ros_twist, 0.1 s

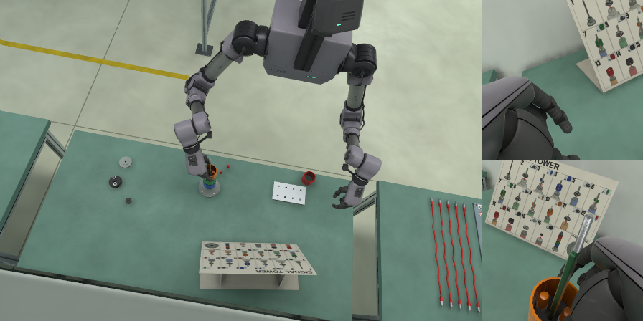R 460 -280 203, -13 34 -93, 97 23 -5, 38, tips 15 9 125, 23 80 125, 5 45 63, -12 43 56, -28 40 51. L 469 279 160, -1 -30 -95, -99 -10 4, 14, tips 15 -26 125, 22 -67 126, 5 -43 74, -11 -40 66, -27 -37 59. Base. Camera 954 -193 1452, -42 3 -91, -15 98 10

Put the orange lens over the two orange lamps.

right_twist: {linear: {x: 0.011, y: -0.026, z: 0.056}, angular: {x: 0.00, y: 0.00, z: 0.00}}
right_gripper: {position: 0.046}
right_thumb: {thumb_x: 0.002, thumb_y: -0.042, thumb_z: 0.000}
right_index: {index_x: 0.005, index_y: 0.047, index_z: -0.002}
right_middle: {middle_x: 0.000, middle_y: -0.005, middle_z: 0.031}
right_ring: {ring_x: 0.000, ring_y: -0.010, ring_z: 0.025}
right_little: {little_x: -0.001, little_y: -0.005, little_z: 0.020}
left_twist: {linear: {x: 0.000, y: 0.000, z: 0.000}, angular: {x: 0.00, y: 0.00, z: 0.00}}
left_gripper: {position: 0.014}
left_thumb: {thumb_x: 0.000, thumb_y: 0.000, thumb_z: 0.000}
left_index: {index_x: 0.000, index_y: 0.000, index_z: 0.000}
left_middle: {middle_x: 0.000, middle_y: 0.000, middle_z: 0.000}
left_ring: {ring_x: 0.000, ring_y: 0.000, ring_z: 0.000}
left_little: {little_x: 0.000, little_y: 0.000, little_z: 0.000}
cmd_vel: {linear: {x: 0.000, y: 0.000}, angular: {z: 0.00}}
